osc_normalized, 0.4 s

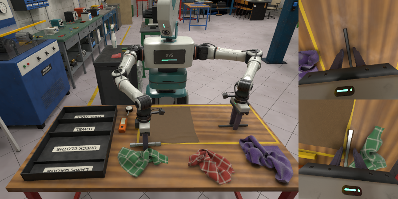R 619 -151 834, 0 0 -100, 100 6 0, 41. L 472 356 832, 0 0 -100, -100 -3 0, 37. Base. Camera 1299 -106 1535, -85 -2 -53, -1 100 -2

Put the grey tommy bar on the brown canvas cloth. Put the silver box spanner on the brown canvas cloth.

[0.000, 0.000, 0.000, 0.000, 0.000, 0.000, 0.36, -0.002, -0.002, 0.000, 0.003, 0.002, 0.001, 0.43, 0.000, 0.000, 0.000]
